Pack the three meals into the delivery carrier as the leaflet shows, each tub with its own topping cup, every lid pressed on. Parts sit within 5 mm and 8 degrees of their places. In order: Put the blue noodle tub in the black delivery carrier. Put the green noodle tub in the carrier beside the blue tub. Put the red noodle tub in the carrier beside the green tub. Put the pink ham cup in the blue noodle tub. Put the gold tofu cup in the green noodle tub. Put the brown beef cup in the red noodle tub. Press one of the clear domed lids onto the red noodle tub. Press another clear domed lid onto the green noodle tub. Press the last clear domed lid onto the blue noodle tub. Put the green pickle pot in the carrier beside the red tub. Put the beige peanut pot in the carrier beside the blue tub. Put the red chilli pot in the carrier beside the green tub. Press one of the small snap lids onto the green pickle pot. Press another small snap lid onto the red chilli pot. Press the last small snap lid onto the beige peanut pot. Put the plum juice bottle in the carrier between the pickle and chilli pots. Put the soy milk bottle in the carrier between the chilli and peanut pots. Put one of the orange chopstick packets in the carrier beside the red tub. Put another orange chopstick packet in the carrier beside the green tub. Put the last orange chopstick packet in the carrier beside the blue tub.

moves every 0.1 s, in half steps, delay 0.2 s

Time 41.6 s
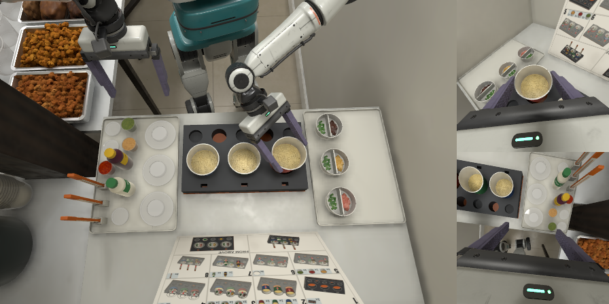C573 R441644335501598480400500497128e370594370 L542672299556564447431500428096e561599377

L500538500500500500510
L500522502
L500506500
hold
hold
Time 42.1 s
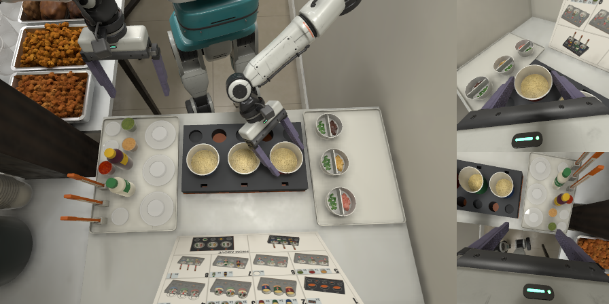C573 R441644335501598480400500497128e370594370 L542681299556564447431500427106e559605375

hold
L500478502
L502456500
L513444492502508502500
L528448486503516504500
L545472478505524505500
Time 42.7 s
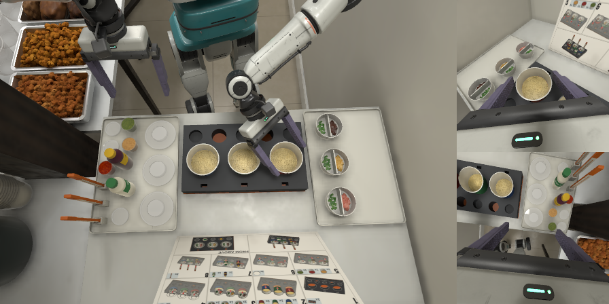C573 R441644335501598480400500497128e370594370 L542676299556564447431500428106e560602376

L556502473507532505460
L560516470507534505460
L558516469507534505460
L558516471507534505460
L558518473507534505460
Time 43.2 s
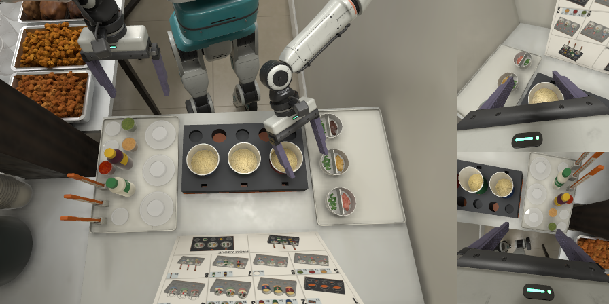C573 R441644335501598480400500497128e370594370 L555671293539569439416500446102e578598383

L558520473510534503460
L558518473510534503460
L558516473508534503463
L555514477508532501500
L545510482506526501500
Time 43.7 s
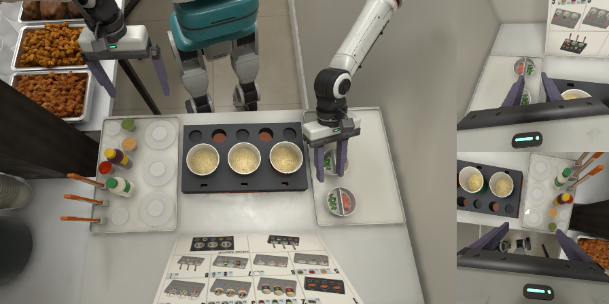C573 R441644335501598480400500497128e370594370 L571676285516576437403500476036e593602392

L530508488504518501500
L515504494500510498500
hold
hold
hold
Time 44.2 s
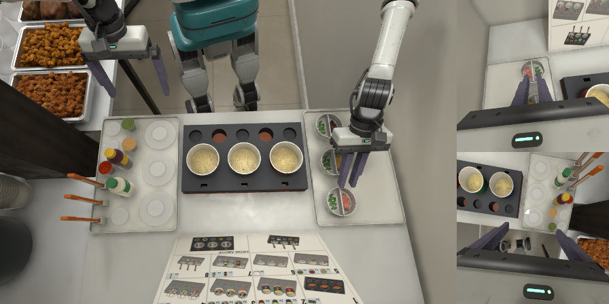C573 R441644335501598480400500497128e370594370 L581679281502579438400500496020e597608393

hold
L502514488
L501528476502502500500
L502540470
L502540466500502500500
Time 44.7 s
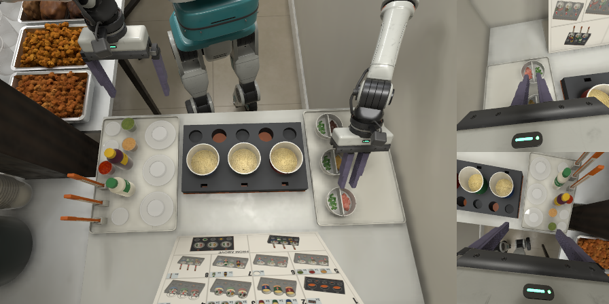C573 R441644335501598480400500497128e370593370 L581679280502578438400500496020e596609393

L502536470
L501530476
L501526480
L500522482
L502514488
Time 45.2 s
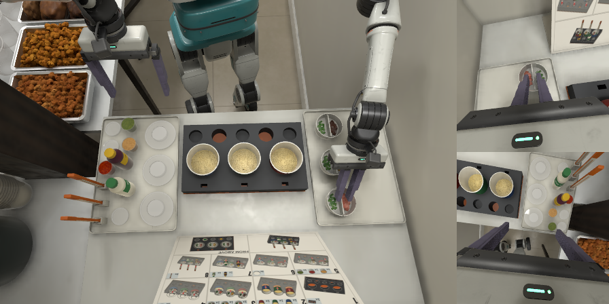C573 R441644335501598480400500497128e370593370 L582690272501579439400500498020e588619386

hold
L500500500
L500500500500500500480
hold
hold
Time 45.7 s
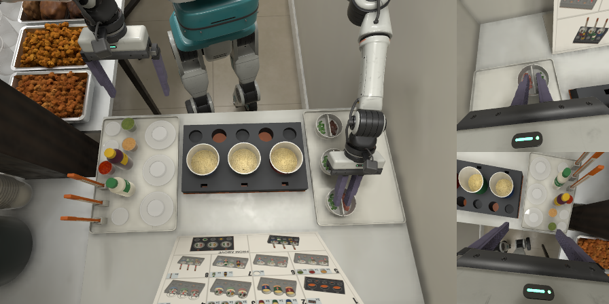C573 R441644335501598480400500497128e370593370 L581693269501579439400500498020e584622384

hold
hold
hold
hold
hold
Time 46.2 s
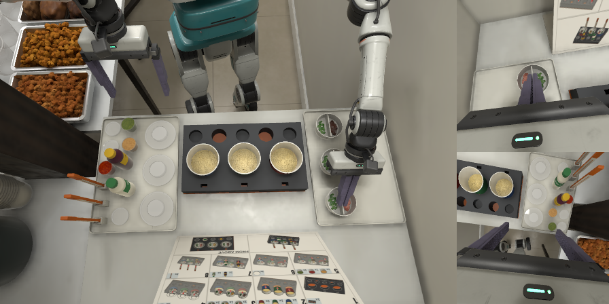C573 R441644335501598480400500497128e370594370 L582693269501579439400500498002e584622384

L500474500
L498448500
L489420505
L473408509
L448414515e505434509
L425434520e499438510
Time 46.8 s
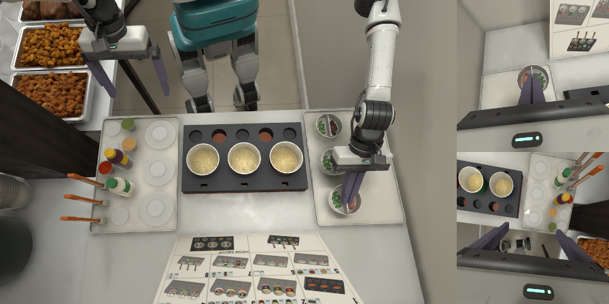C573 R441644335501598480400500497128e370594370 L580680270501579439400500498002e586616385

L408460526e491448505
L399478529
L395486529
L395488529
L395488529
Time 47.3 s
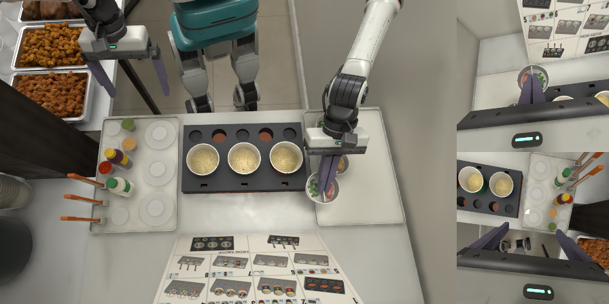C573 R441644335501598480400500497128e370593370 L557667276501579439400500498002e585601386

L395488531
L395488531
L395488529500500500500
L395488529
L395488529
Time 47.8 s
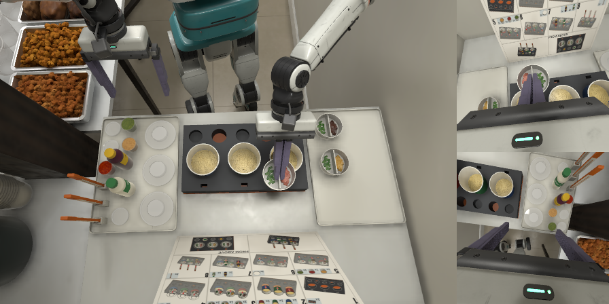C573 R441644335501598480400500497128e370593370 L528663284501579439400500498002e575594383

L395486529
L395488531e429482491
L395488531
L397490529
L404506528
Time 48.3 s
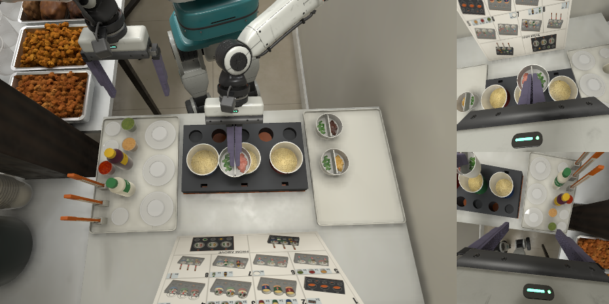C573 R441644335501598480400500497128e370593370 L499660293502579439400500498002e557589379

L414522523
L448538513e463530489
L481544506e494538487
L498528500e505526491
hold
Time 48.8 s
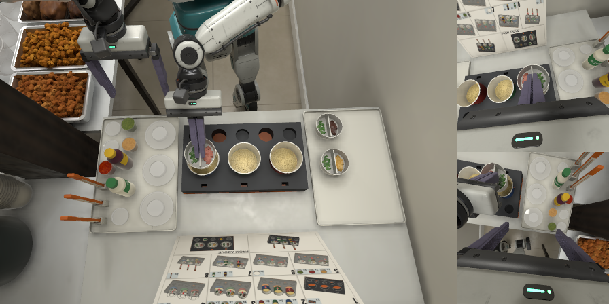C573 R441644335501598480400500497128e370593370 L479665298502579439400500498002e540592377

L500500502
hold
hold
hold
L502512498
L502526498
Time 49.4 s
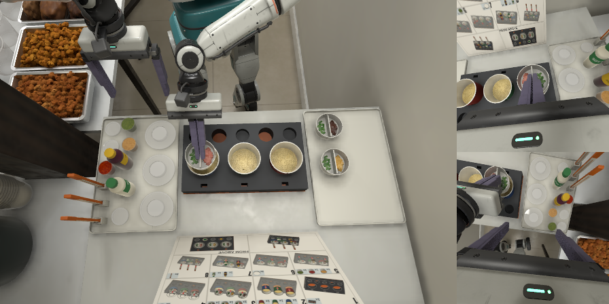C573 R441644335501598480400500497128e370593370 L479668298501579439400500498002e541595376

L500538500
L498544502
L498544500
L500538498500500500515e501528494
L502522500500500500514e503522494
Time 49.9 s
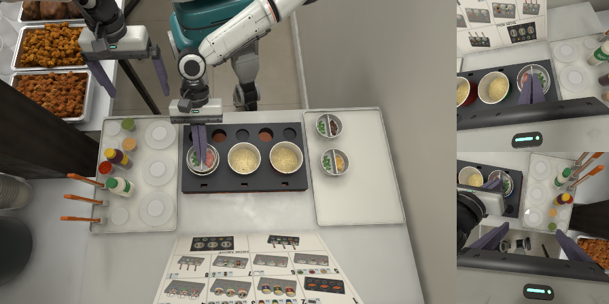C573 R441644335501598480400500497128e370593370 L479675298501579439400500498002e540599375

L502506500
hold
hold
hold
hold
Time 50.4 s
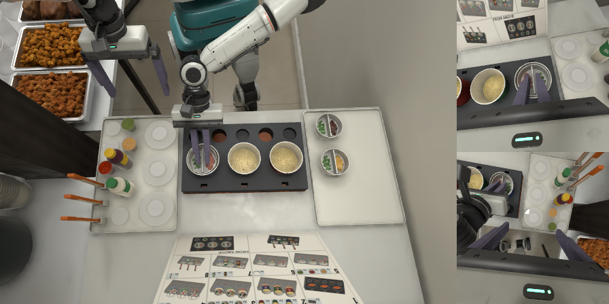C573 R441644335501598480400500497128e370593370 L479681298501579439400500498016e540603374

L500500500
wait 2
L500478500
L504454501
L530444502502500500500
L558450506506500501504
L584470507508498501500
L600494507508500499500
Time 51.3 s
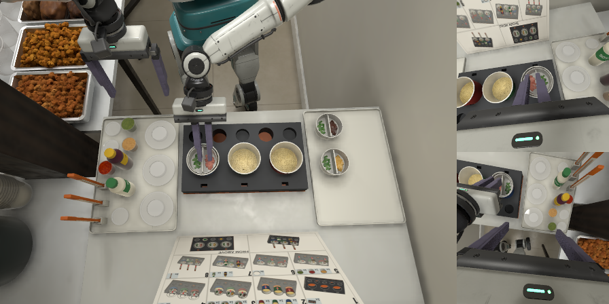C573 R441644335501598480400500497128e370593370 L483671299501579439400500498016e543598375

L604506508510500499500
L606506508510498499500
L606504510510498501500
L606504508510500501500
L606504508510500499500
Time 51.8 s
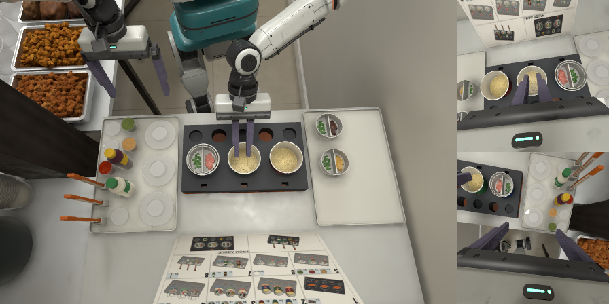C573 R441644335501598480400500497128e370593370 L511670301502584446400500497020e566594380

L604504508510500499500
L604504510510498499500
L606504510510498499500
L606504508510500499500e550508535
L606504508510500499500e544506534
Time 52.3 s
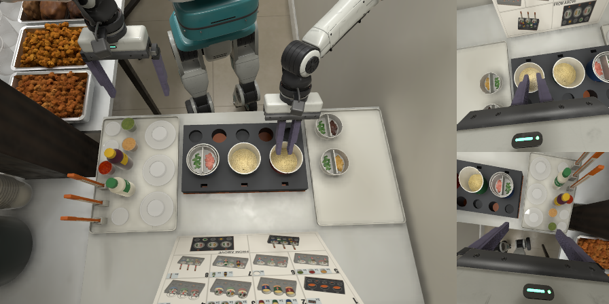C573 R441644335501598480400500497128e370593370 L539670303501589454400500497020e586596389

L604504508508498499500e540508533
L604504508508498499500e536512531
L604506510510500499500e531514526
L596508508510500499500
L564522504
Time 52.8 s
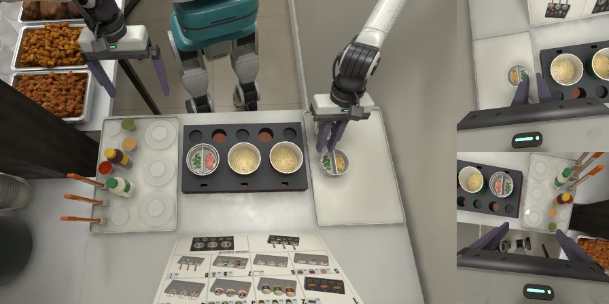C573 R441644335501598480400500497128e370593370 L568672305501592462400500497020e598599398

L530532502504500501500
L510524501
hold
hold
hold
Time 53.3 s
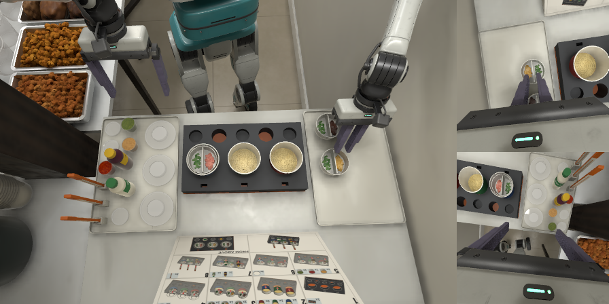C573 R441644335501598480400500497128e370593370 L580677306500594466400499497020e602603400

hold
L501516494
L502534488
L500546484500502500500
L500548484
L500542486
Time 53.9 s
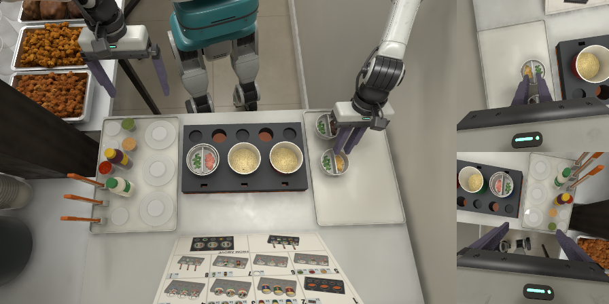C573 R441644335501598480400500497128e370593370 L580681305501594466400500497020e602605399

L500536488
L502532488
L501526490
L501516494
hold
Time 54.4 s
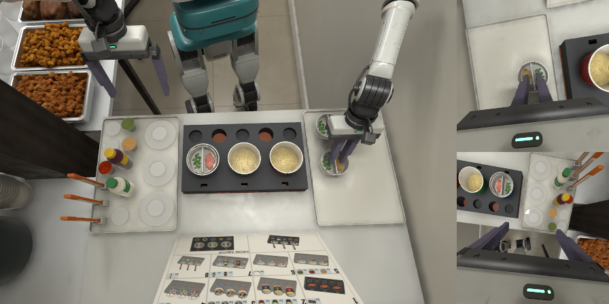C573 R441644335501598480400500497128e370593370 L581692301500594466400500498020e599611395

hold
L500500500500500500480
hold
hold
hold
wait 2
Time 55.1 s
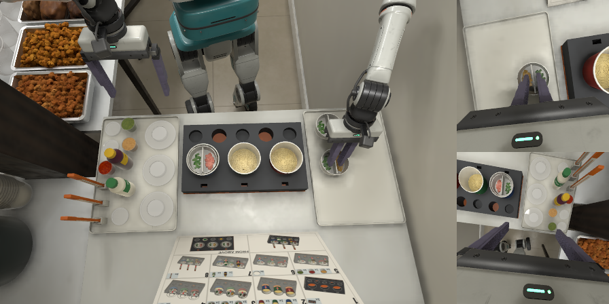C573 R441644335501598480400500497128e370593370 L581694301500594466400500498020e598612394

hold
hold
L500474500
L498446500
L488418500
L472408500e490446503
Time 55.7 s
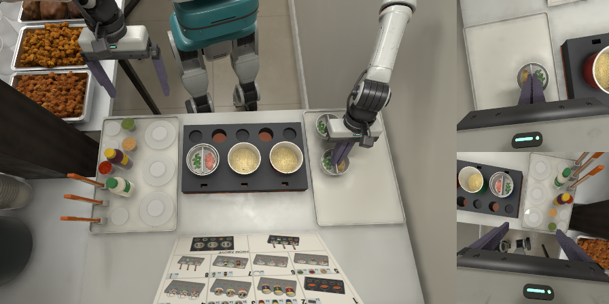C573 R441644335501598480400500497128e370593370 L581693301501594466400500498002e598612395

L446414499e479448493
L421432500
L404454497
L396470496
L391480498
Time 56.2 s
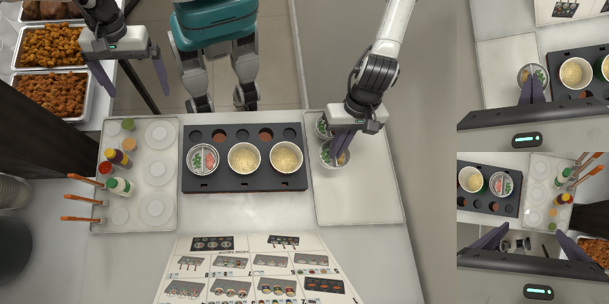C573 R441644335501598480400500497128e370593370 L569670301501594466400500498002e595600394

L391482498
L391482500
L391482500
L391482498e429482473
L393484498
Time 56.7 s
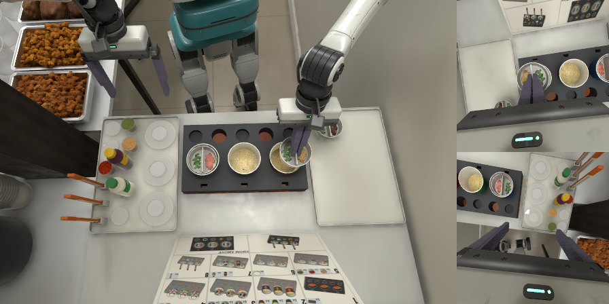C573 R441644335501598480400500497128e370593370 L540664300501594466400500498002e581595386

L397498499
L409518498
L446536499
L480542499
L498528500
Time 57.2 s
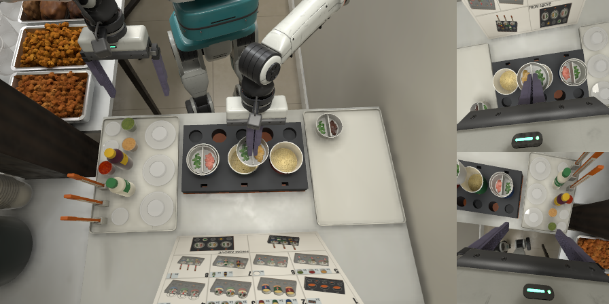C573 R441644335501598480400500497128e370593370 L512663300501594466400500497002e561593379

hold
L502500500
hold
L500500500
hold
hold
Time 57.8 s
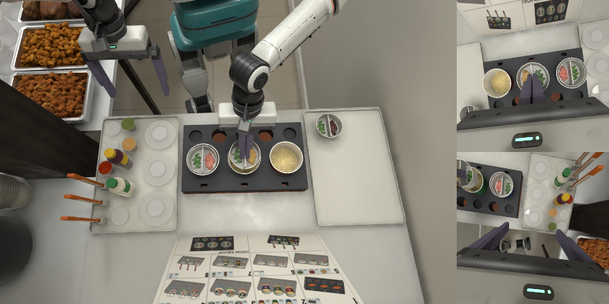C573 R441644335501598480400500497128e370593370 L509669300500594466400500498002e560596377

hold
L500510502
L500524502
L502538502
L500546502
L500544500
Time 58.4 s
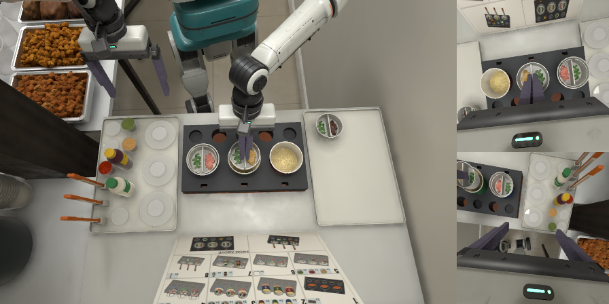C573 R441644335501598480400500497128e370593370 L509672300501594466400500498002e560597377

L500536500500500500514
L500520500
L500506500
hold
hold
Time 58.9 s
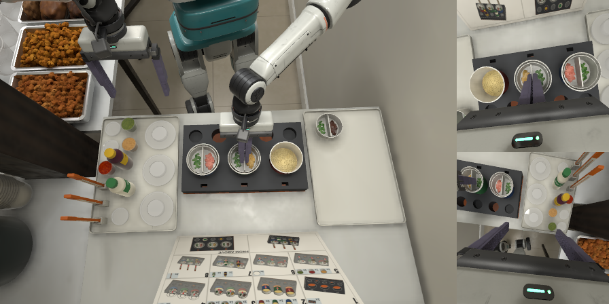C573 R441644335501598480400500497128e370593370 L509681300501594466400500498002e560602376

hold
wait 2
L500480500
L504458501
L523446511502500498500
L546450522506500499500
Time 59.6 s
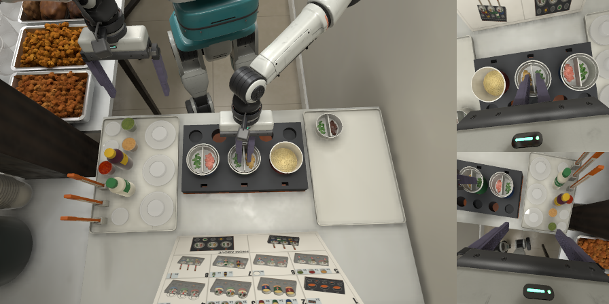C573 R441644335501598480400500497128e370593370 L509678300501594466400500498016e560601376

L571474531510498501500
L586500537514498502504e567488527
L592510540514500500500
L591510542514500500500
L591510544514500500500
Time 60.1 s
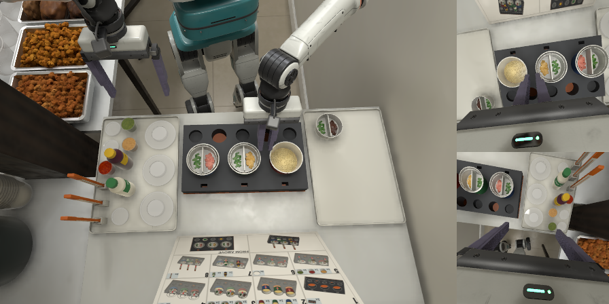C573 R441644335501598480400500497128e370593370 L526671308501596473400500497016e572595381

L593510542514500500500
L593510542514498500500
L591510542514498500500
L589510542514500500500
L592510540514500500500e538504533
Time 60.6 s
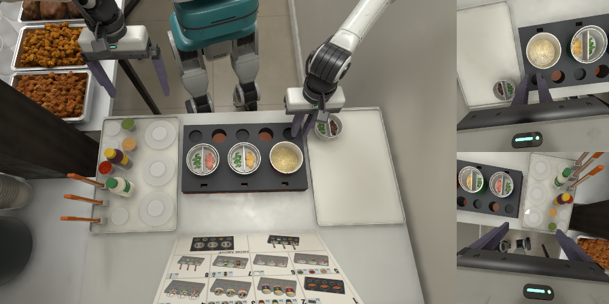C573 R441644335501598480400500497128e370593370 L552674319500599485400500496020e590597391

L592510540514500500500
L586508539512500500500
L567508531510498499500
L546506520508498499500
L523502509
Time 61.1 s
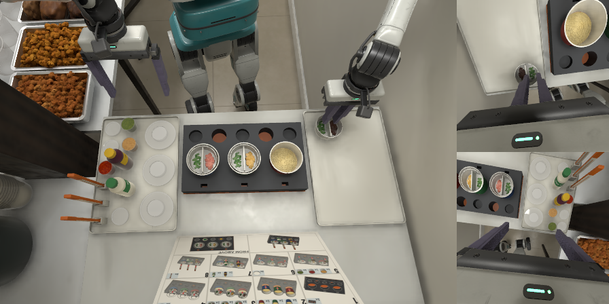C573 R441644335501598480400500497128e370593370 L576676330500600497400500497020e602599401

hold
hold
hold
hold
L500500500
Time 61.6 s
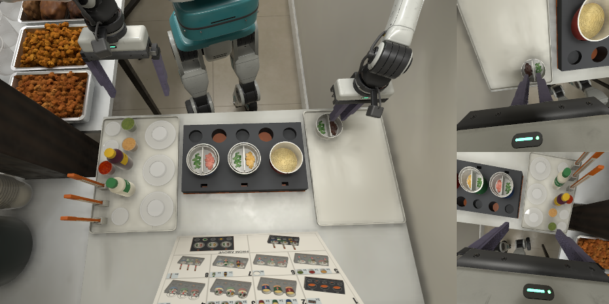C573 R441644335501598480400500497128e370593370 L580677332500600500400500496020e603600403

L500502500
L500518500
L498536500
L498546500
L498550500
L498546500
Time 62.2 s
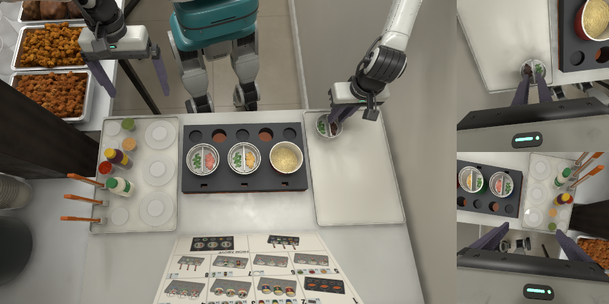C573 R441644335501598480400500497128e370593370 L580682332500600500400500496020e604602403

L500540500
L500534500e497508494
L500528500
L500516500
hold
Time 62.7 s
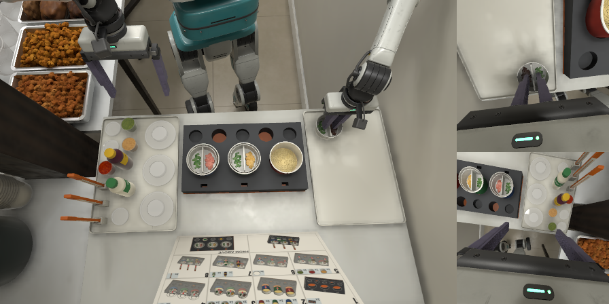C573 R441644335501598480400500497128e370593370 L579693332500600500400500496020e603606401

hold
L500500500500502500480
hold
hold
hold
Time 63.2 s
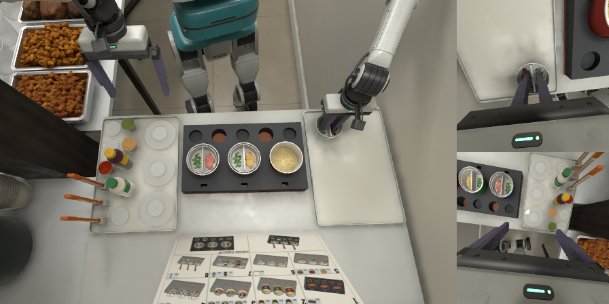C573 R441644335501598480400500497128e370593370 L579695332500600500400500497020e603607401

hold
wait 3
L500476500
L498448500
L491420493
L480408485
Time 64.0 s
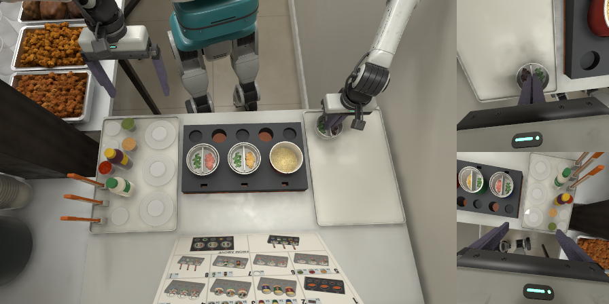C573 R441644335501598480400500497128e370593370 L579693332500600500400500497002e603606401

L458414468
L438432452
L423456442
L417474437e417490437
L416484435
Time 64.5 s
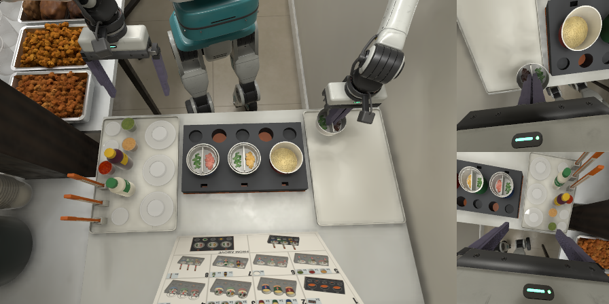C573 R441644335501598480400500497128e370593370 L571671325500600500400500497002e596598396

L416486435
L418488435
L423492440
L445508457498502500500
L471526476
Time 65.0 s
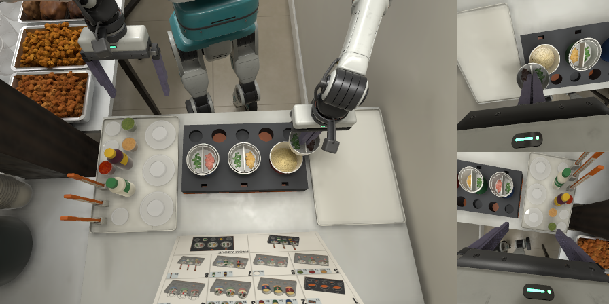C573 R441644335501598480400500497128e370593370 L548666308500600501400500497002e570599379

L491524491
hold
hold
hold
hold
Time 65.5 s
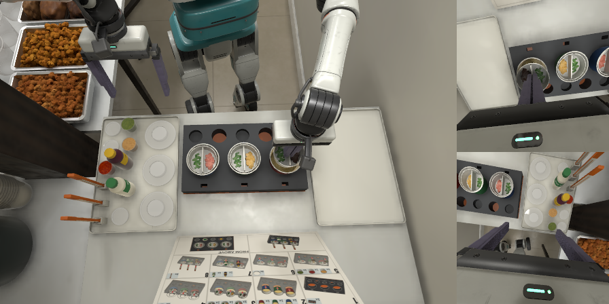C573 R441644335501598480400500497128e370593370 L540670302500600500400500498002e557604375

L502512498
L503524496
L502538498
L502546498
L500546500
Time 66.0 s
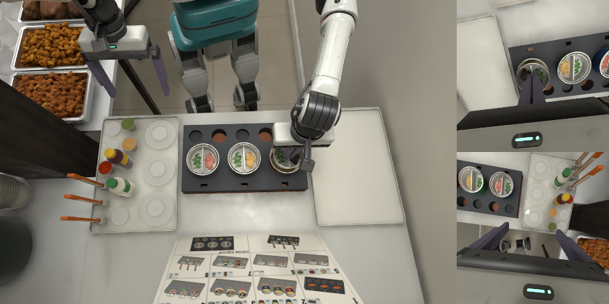C573 R441644335501598480400500497128e370593370 L540673301500600500400500498002e557606375

L498538500500500500515
L500520500500500500514
L500506500
hold
hold
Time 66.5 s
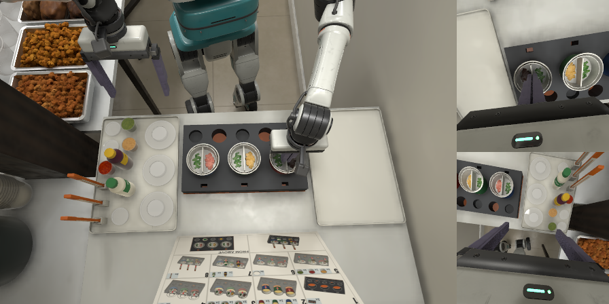C573 R441644335501598480400500497128e370593370 L540682301500600500400500498002e558611374

hold
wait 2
R498518498500492500460 L500480500
R497538494500484500460 L504458501500498500500
R495558489502476500460 L520440499498494500500
R495572489502468500500 L541438495494490499500
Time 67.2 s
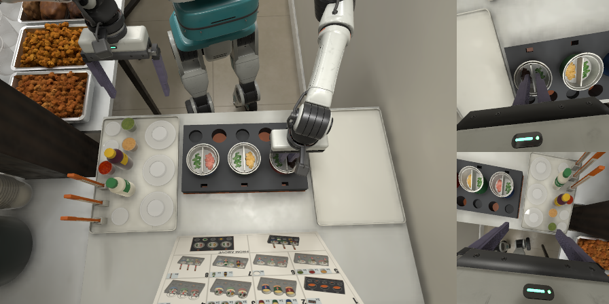C573 R441646334501598480400500495128e370594370 L540681301500600500400500498016e558610374

R496578487502466500460 L568454493490484499500
R496580487502466500500 L590474492488480498500
R496578487500466500500 L598484489486476498500
R496574487500468500500e491520505 L598486489486476498500e555484525
R495558489500474500500 L598484491486478498500e551484527
